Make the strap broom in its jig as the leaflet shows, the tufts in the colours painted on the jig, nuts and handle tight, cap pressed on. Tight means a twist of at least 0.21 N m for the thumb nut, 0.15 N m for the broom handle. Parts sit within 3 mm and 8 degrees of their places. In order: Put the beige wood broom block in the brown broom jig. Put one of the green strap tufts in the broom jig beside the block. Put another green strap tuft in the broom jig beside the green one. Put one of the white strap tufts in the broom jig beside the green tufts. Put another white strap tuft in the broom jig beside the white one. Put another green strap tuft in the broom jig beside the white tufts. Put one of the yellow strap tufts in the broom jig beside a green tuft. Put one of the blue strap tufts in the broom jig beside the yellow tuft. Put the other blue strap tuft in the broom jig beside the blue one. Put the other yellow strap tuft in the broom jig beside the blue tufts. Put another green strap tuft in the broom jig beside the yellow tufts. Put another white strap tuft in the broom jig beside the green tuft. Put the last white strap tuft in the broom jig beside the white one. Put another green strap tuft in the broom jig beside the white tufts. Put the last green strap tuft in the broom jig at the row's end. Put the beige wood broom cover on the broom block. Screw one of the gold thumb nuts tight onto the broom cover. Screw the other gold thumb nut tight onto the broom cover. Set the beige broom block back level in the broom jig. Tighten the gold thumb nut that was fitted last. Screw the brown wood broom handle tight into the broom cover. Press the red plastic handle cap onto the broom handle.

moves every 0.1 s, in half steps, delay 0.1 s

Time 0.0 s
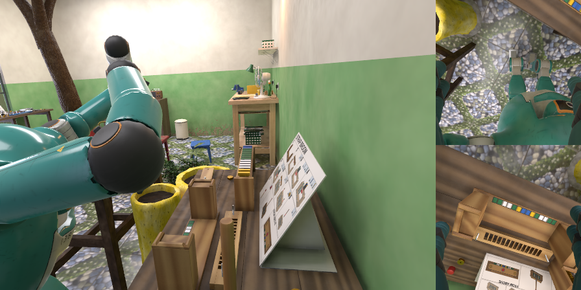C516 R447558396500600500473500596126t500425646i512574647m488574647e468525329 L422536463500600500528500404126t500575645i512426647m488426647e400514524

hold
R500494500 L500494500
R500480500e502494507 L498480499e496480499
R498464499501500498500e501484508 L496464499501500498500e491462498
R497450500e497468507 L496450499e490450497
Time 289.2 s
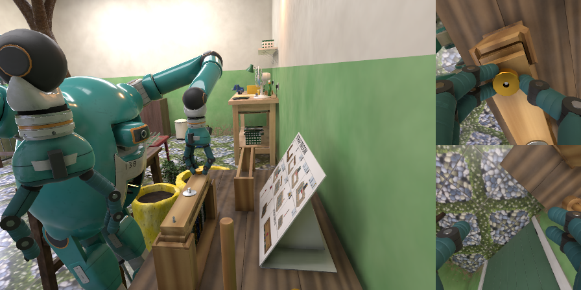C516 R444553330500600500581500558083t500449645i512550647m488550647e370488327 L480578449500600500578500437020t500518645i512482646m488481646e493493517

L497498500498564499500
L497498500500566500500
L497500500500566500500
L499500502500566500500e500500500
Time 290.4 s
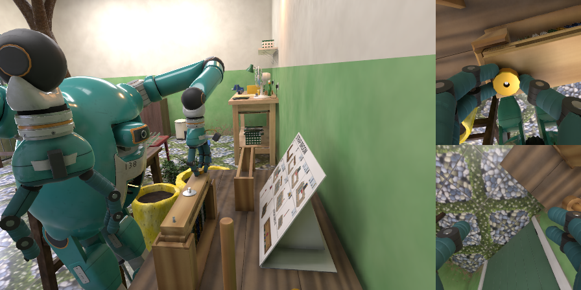C516 R444553330500600500581500558083t500449645i512550647m488550647e369488327 L479578448500600500447500415020t500519645i512482646m488481646e495498519

L499498504500566500500
L499498504500566500500
L500498503500566500500
L500498503501566498500
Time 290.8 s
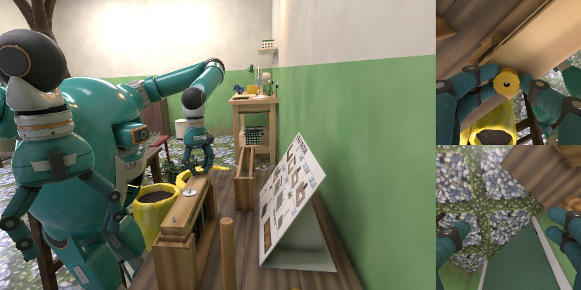C516 R444553330500600500581500558083t500449645i512550647m488550647e369489327 L479578448500600499413500450020t500519645i512482646m488481646e495499519

L500498503501564498500e499500502
L502498504500564500500
L502498504500562500500
L502498504500552500500
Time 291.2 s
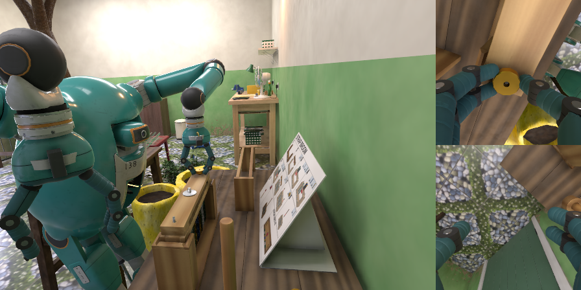C516 R444553330500600500581500558083t500449645i512550647m488550647e370488327 L479578449500600500400500496020t500519645i512482646m488481646e495500520

L502498504500538500500
L502498504500520500500
hold
hold
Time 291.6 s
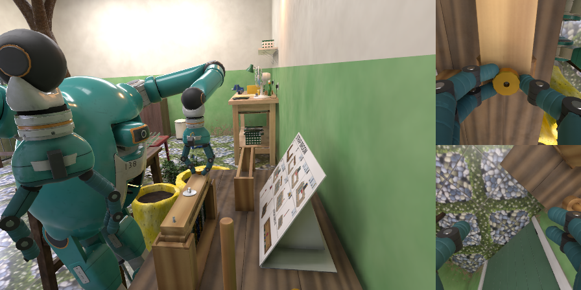C516 R444553330500600500581500558083t500449645i512550647m488550647e370488327 L479578449500600499402500519020t500519645i512482646m488481646e495501520

L503498503501510498500
L503498503501524498500
L503498503500536500500
L503498503500546500500e500496503
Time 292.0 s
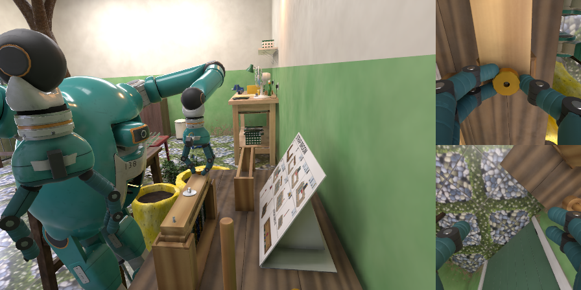C516 R444553330500600500581500558083t500449645i512550647m488550647e370488327 L479578449500600500404500528020t500519645i512482646m488481646e495501520

L503498503500552500500
L503498503501554498500
L502498504501554498500
L502498504500554500500
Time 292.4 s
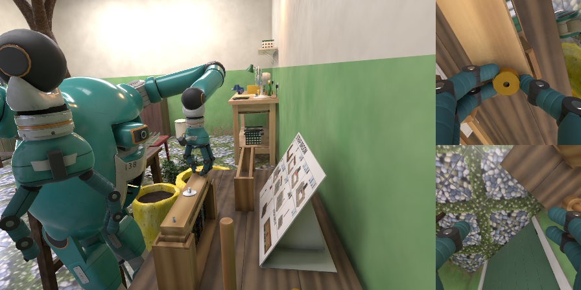C516 R444553330500600500581500558083t500449645i512550647m488550647e369489327 L479578449500600500424500565020t500518645i512482646m488481646e496502520

L502498504500552500500
L502498504500552500500
L503498503500554500500e499498502
L503498503500554500500
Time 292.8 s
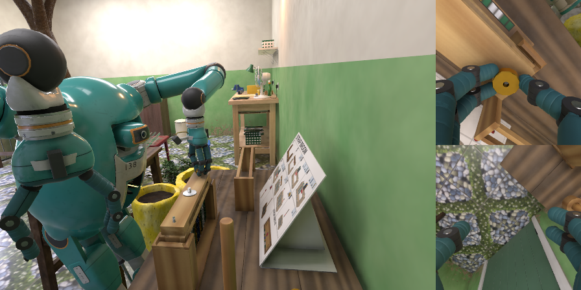C516 R444553330500600500581500558083t500449645i512550647m488550647e369489327 L479578449500600500455500589020t500518645i512481646m488481646e496503521

L503498503500554500500
L503498503500552500500
L502498501501542498500
L502498501501530498500
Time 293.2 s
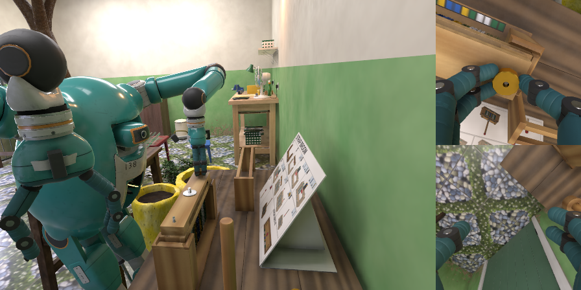C516 R444553330500600500581500558083t500449645i512550647m488550647e370489327 L479578449500600499492501600020t500518645i512481646m488481646e496504521

L502498501500516500500
hold
hold
Lt500486495i500512496m500511496
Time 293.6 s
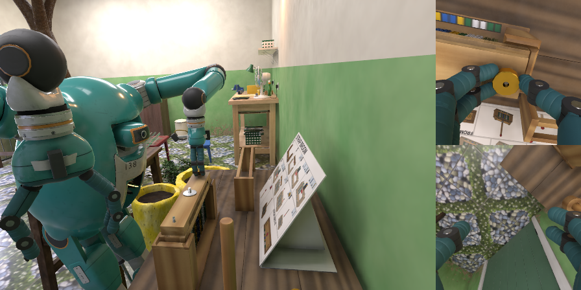C516 R444553330500600500581500558083t500449645i512550647m488550647e370489327 L480578449500600500502500600021t500519646i512481647m488480647e496504521

Lt500495499i500504499m500504499
Lt500501500i500499500m500499500
Lt500502500i500498500m500498500
Lt500503500i500497500m500497500
Lt500504500i500496500m500496500
Lt500508500i500492500m500492500
Lm500495500
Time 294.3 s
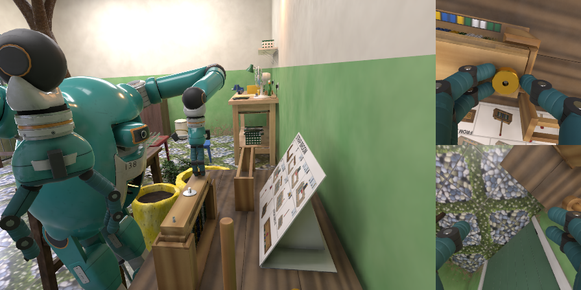C516 R444553330500600500581500558083t500449645i512550647m488550647e370489327 L480577450500600500502500600029t500523646i512477647m488476647e496504521

Li500496500
hold
Lt500501500
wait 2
L497500500500480500500
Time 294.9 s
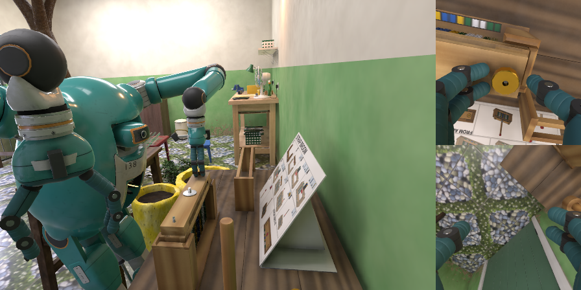C516 R444553330500600500581500558083t500449645i512550647m488550647e370489327 L480577450500600500502500600040t500529646i512472647m488472647e496504521

L497500500500456500500
L498498499500428500500e498488496
L500498500500410500500
L498498499500400500500
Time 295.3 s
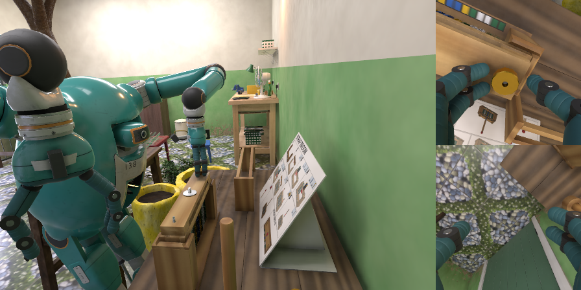C516 R444553330500600500581500558083t500449645i512550647m488550647e370489327 L479577450500600500463500593040t500529646i512472647m488472647e496502521

L498500499500398500500e498490496
L500500497500398500500
L500500497500398500500
L498500499500398500500e500490497
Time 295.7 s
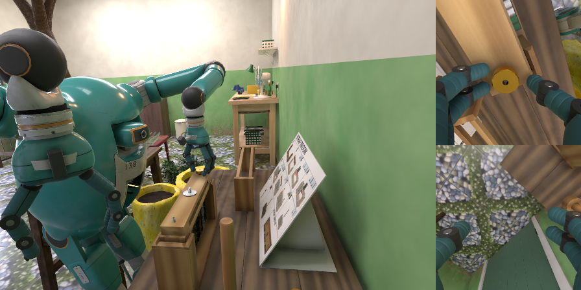C516 R444553330500600500581500558083t500449645i512550647m488550647e370488327 L479577449500600500410500543040t500529646i512472647m488472647e495501520

L501498498500398500500
L501500498500398500500
L501500498500398500500e497488497
L501500498500398500500
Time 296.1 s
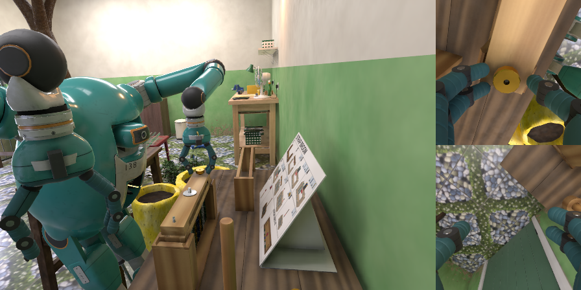C516 R444553330500600500581500558083t500449645i512550647m488550647e369489327 L479577449500600500405500470040t500529646i512472647m488472647e495499519

L501498498498398499500
L501500498500398500500
L501500498500398500500e495486496
L501500498500400500500
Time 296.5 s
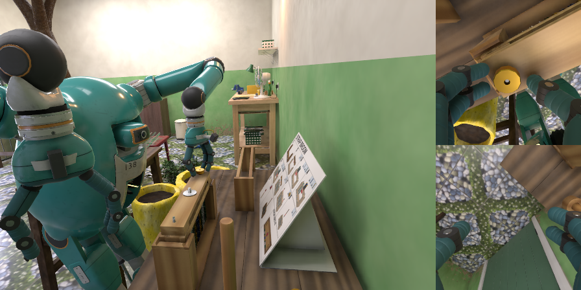C516 R444553330500600500581500558083t500449645i512550647m488550647e370488327 L479577449500600500451500413040t500529646i512472647m488472647e495497518

L501500498500398500500
L502504501500398500500
L502500501500398500500e497484497
L502498501500398500500
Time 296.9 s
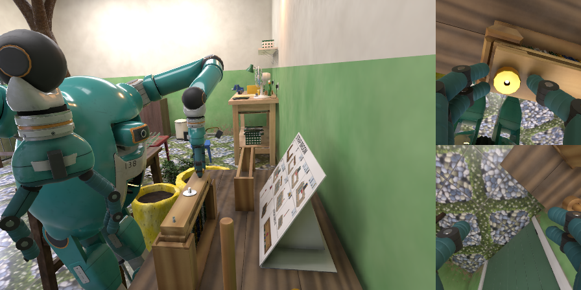C516 R444553330499600500581500558083t500449645i512550647m488550647e370488327 L480577448500600500524500403040t500529646i512472647m488472647e494494518

L499500502500402500500
L500498500498418499500
L500500500500440500500
L500500500500468500500
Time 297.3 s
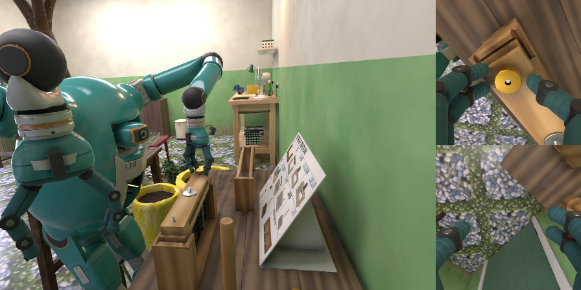C516 R444553330500600500581500558083t500449645i512550647m488550647e369488327 L480577449500600500578499438040t500529646i512472647m488472647e493492517

hold
hold
Lt500495500i500505500m500505500
Lt500494500i500506500
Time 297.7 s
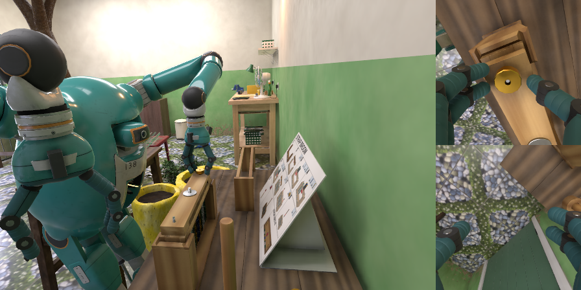C516 R444553330500600500581500558083t500449645i512550647m488550647e370489327 L480577449500600500583500445040t500529646i512472647m488472647e493492517

Lm500505500
Lt500494500i500506500m500505500
Lt500494500i500506500m500505500
Lt500494500i500506500m500505500
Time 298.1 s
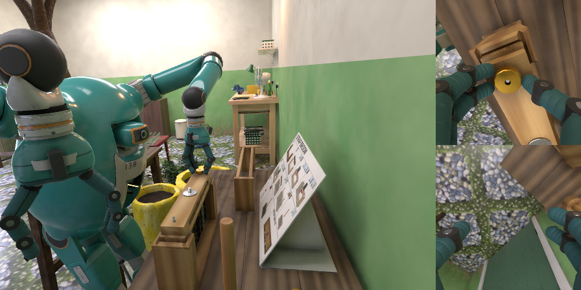C516 R444553330500600500581500558083t500449645i512550647m488550647e370489327 L480577449500600500583500445028t500523646i512478647m488478647e493492517

Lt500500499i500506500m500506500
Li500501499m500506500
Lt500491497i500507498m500505498
Lt500482494i500511496m500509496
